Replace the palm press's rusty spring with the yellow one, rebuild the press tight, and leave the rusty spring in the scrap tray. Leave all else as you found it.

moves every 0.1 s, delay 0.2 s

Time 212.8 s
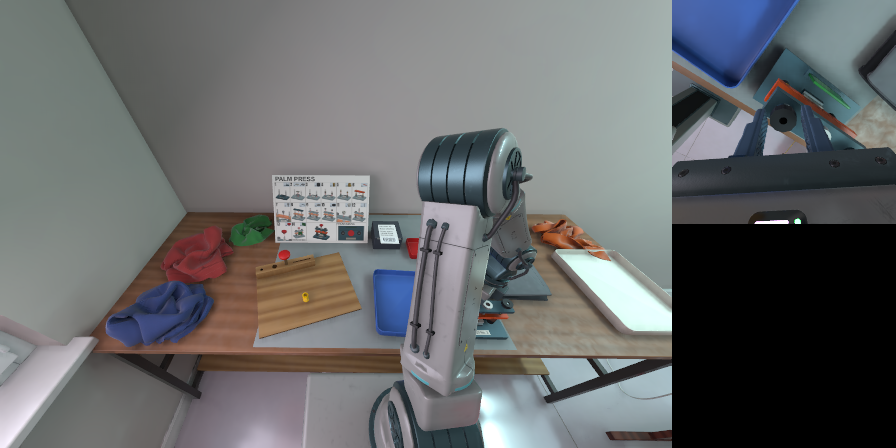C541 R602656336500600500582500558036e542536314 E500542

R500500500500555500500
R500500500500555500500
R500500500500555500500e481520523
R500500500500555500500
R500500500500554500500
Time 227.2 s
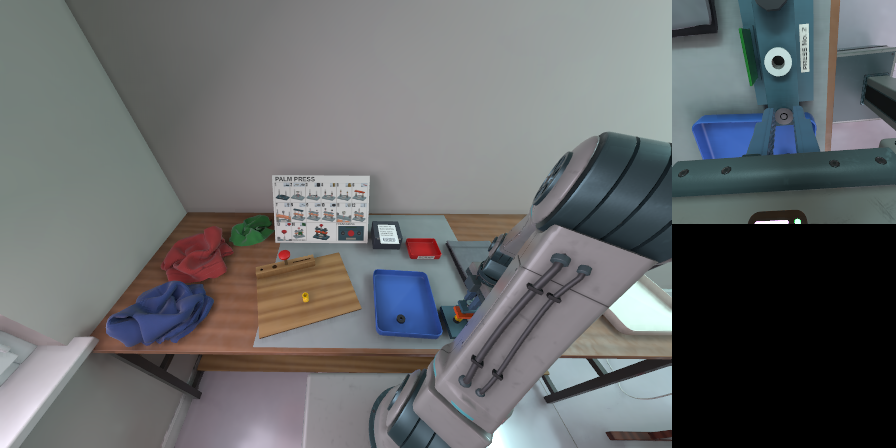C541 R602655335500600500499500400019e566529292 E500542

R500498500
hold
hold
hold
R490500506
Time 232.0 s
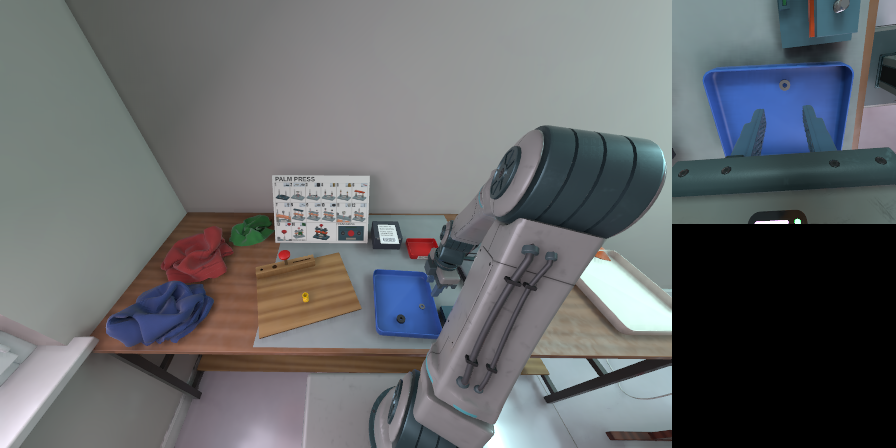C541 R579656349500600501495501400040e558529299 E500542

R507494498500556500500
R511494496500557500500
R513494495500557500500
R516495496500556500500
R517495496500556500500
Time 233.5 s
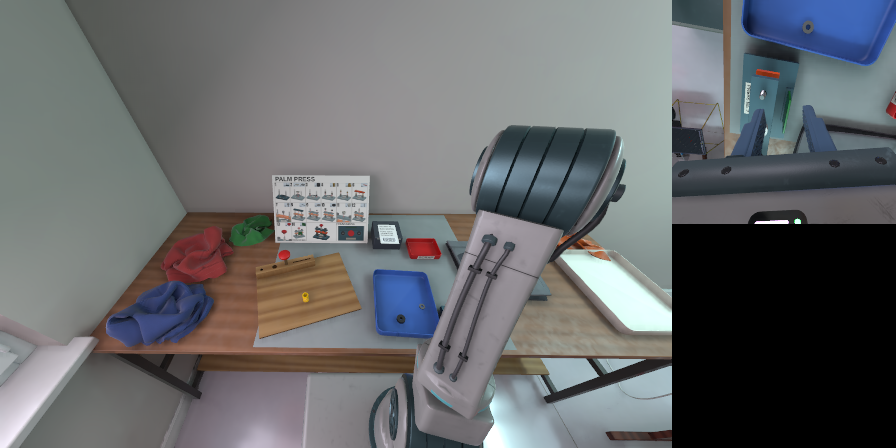C541 R604647342500600500484500599040e553529300 E500542

R524499493500556500500
R523499493500556500500
R522500493500556499500
R521501494500556499500
R520501494500556500500
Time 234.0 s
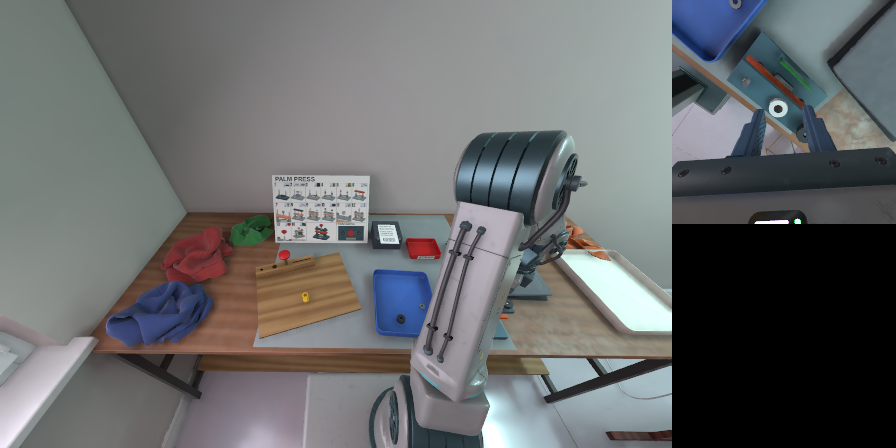C541 R616646339500600500574500567040e553533309 E500542

R519501494500556500500
R517502495500556500500
R514503496500556500500
R512504497500556500500
R510505497500556500500
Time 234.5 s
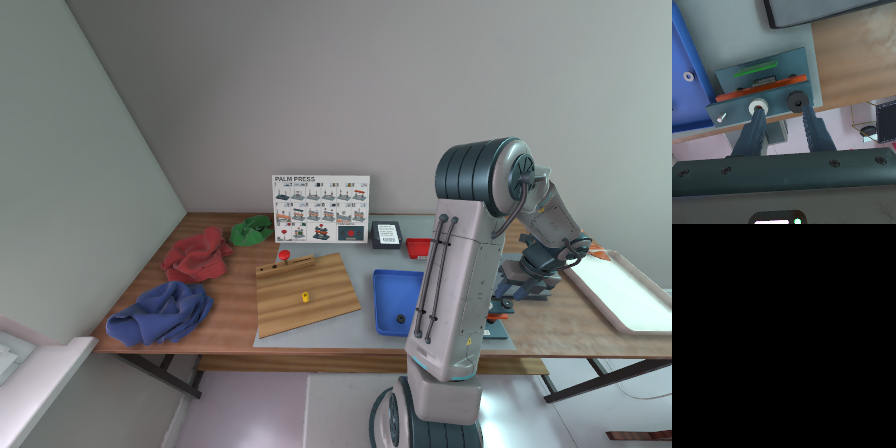C541 R626647336499600500597500474040e553540319 E500542

R507507498500556500500
R504507499500553500500
R502505499499535500500
hold
hold
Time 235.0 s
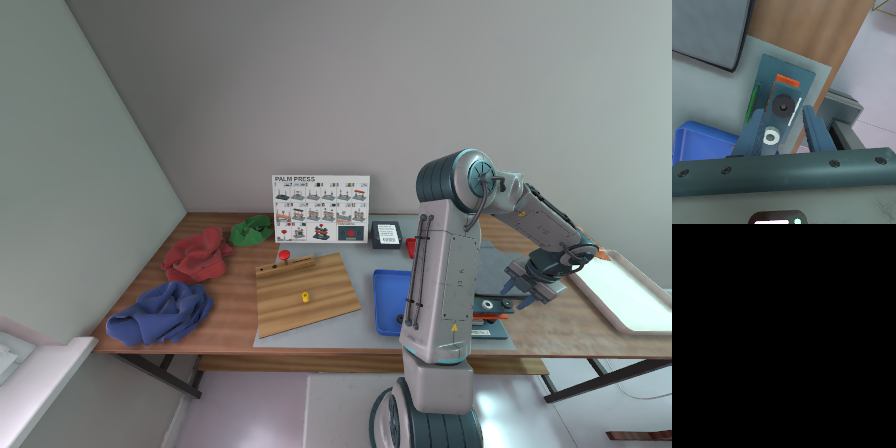C541 R630650335499600500535501406040e551550331 E500542

hold
R500503500
R500506501
R500509501
R500511501
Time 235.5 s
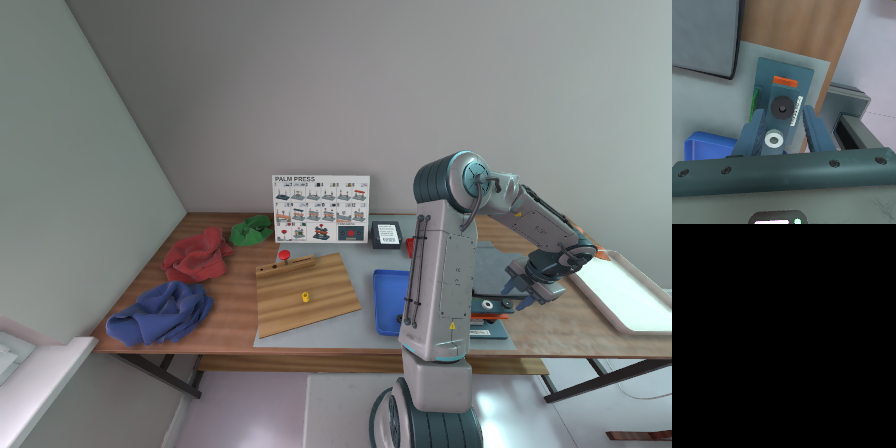C541 R630651335499600500530500405040e551552333 E500542

R500512500
R499512500
R499509500
R499506501
R500503500
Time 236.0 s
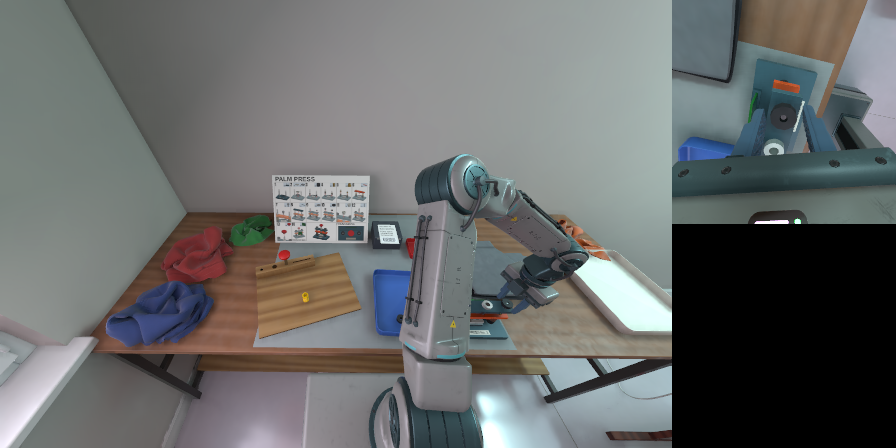C541 R629656335499600500530500405040e553554335 E500542

hold
hold
hold
R500500500500500500460
hold
hold
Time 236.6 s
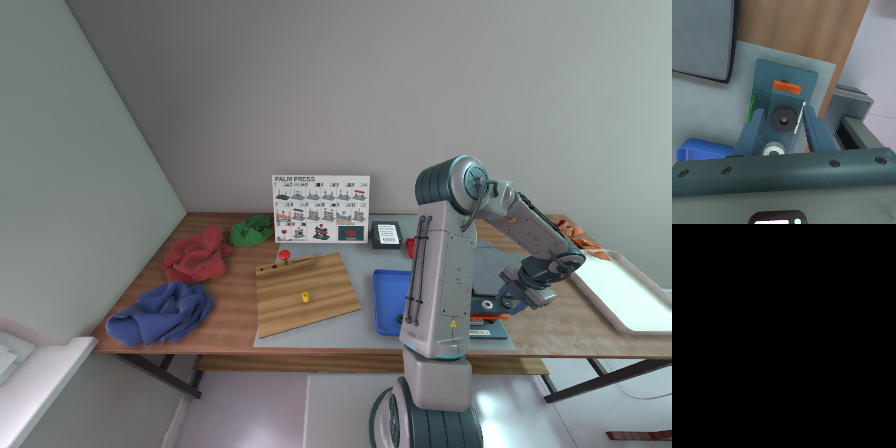C541 R629658335499600500530500405040e553555335 E500542

hold
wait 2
R499500500500495500500
R499500500501488500500
R500500500501480500500
R500500500500472500500
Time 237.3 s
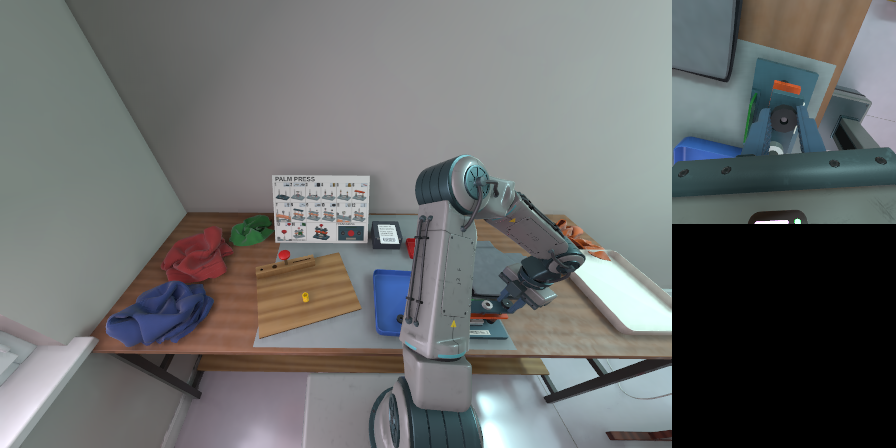C541 R629658335499600500535500406026e553554335 E500542

R500500500500461500500e506490489
R500500501500451500500
R500500501500446500500
R500500501500445500500
R500500501500446500500
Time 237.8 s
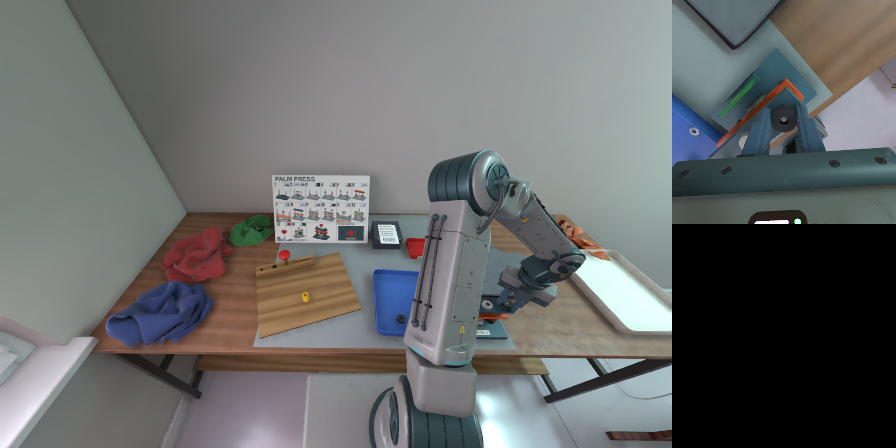C541 R629657335500600499584500446026e556550330 E500542

R500500501500446500500
R499500501500446500500
R499500501500445500500
R499500501500445501500
R499500501500445501500
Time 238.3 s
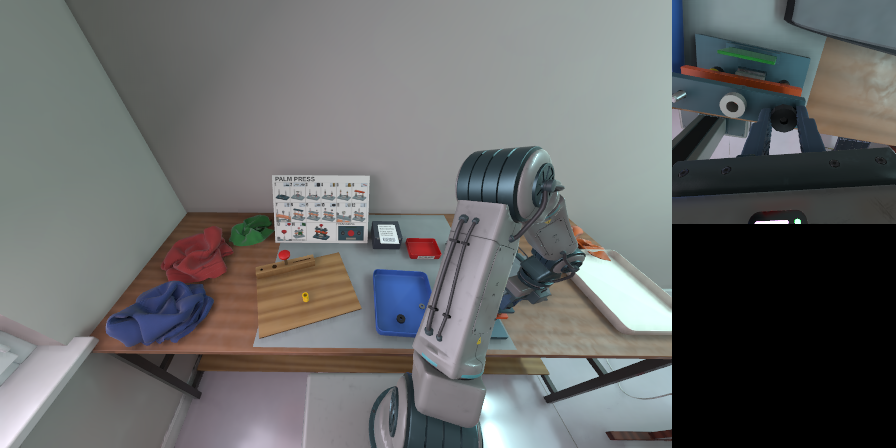C541 R629657335500600499593500537026e562543321 E500542

R499500501500446501500
R500500501500446501500
R500500501500446501500
R500500500500445501500
R499500500500445501500
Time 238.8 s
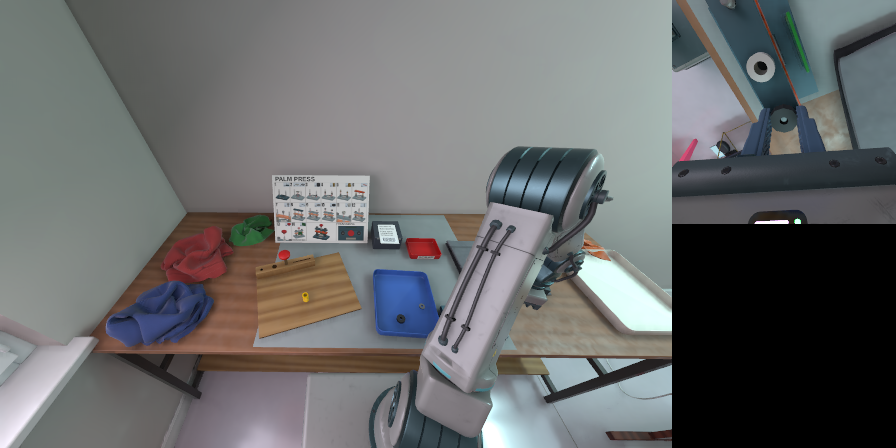C541 R629657336501600500523500597026e568539313 E500542

R499500500500446501500
R499500500500446500500
R499500500499445500500
R499500500499445500500
R499500500500446500500
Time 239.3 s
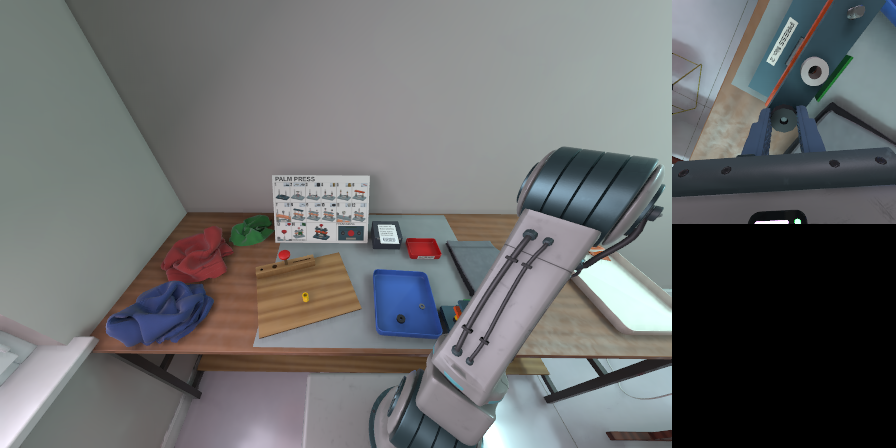C541 R629657335501600501433500574026e573537305 E500542

R499500500500446500500
R499500500499446500500
R499500500499446500500
R499500500500446500500
R500500500500445500500
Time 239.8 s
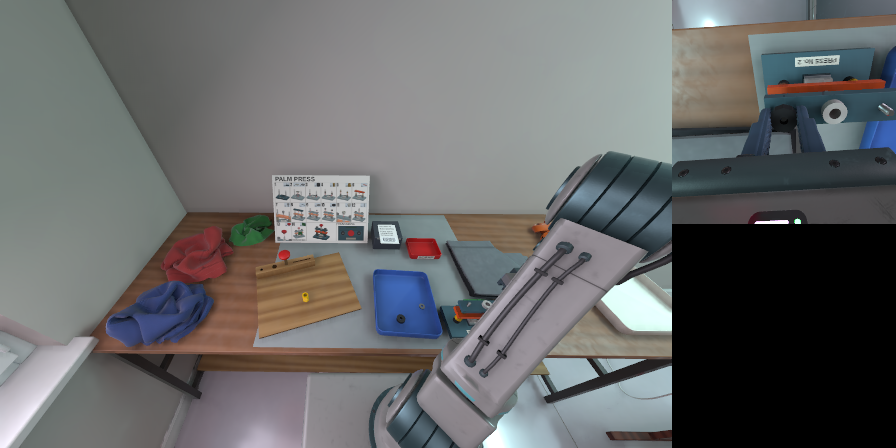C541 R629657335500600500401500488026e578536299 E500542

R500500500500445500500
R500500500500446500500
R500500500500446500500
R501500500500446500500
R501500500500447500500
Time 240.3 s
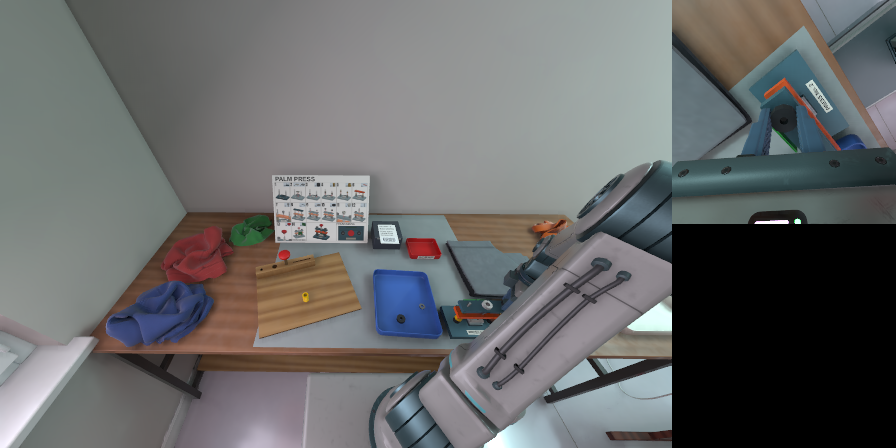C541 R629657335500600500453500412026e583536293 E500542

R501500500500455500500
R501500500500466500500
R501500500500481500500
hold
hold
